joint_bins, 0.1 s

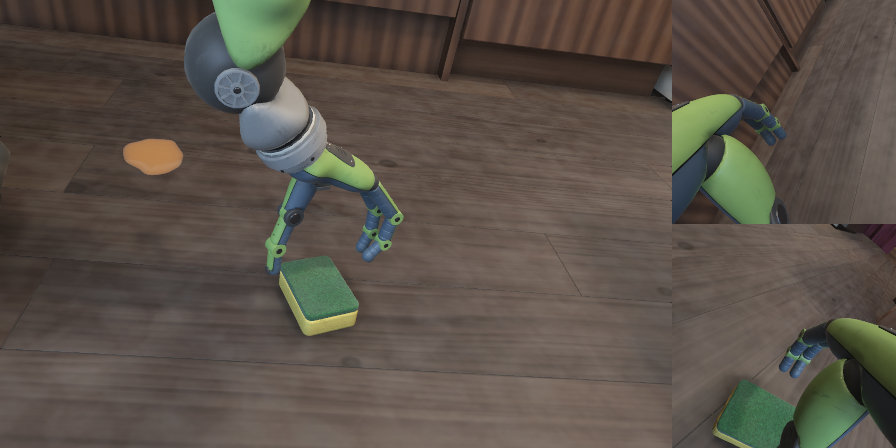R joints 38 82 -6 97 -2 -47 -17, 488 -440 75, 0 -1 -100, 92 -40 0, 96, tips 15 -15 144, 23 96 143, 6 96 143. L joints -22 79 -12 82 59 -21 -46, 713 1 280, 0 0 -100, -100 0 0, 118, tips 15 27 141, 23 -110 144, 6 -110 144. Torso joints 105. Camera 116 -732 452, 65 49 -58, 67 -73 13

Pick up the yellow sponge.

129 134 128 120 127 130 128 197 128 129 128 128 128 128 128 128 128 128 128 128 128 128 128 128 255 128 128 128 128 128 128 128 128 128 128
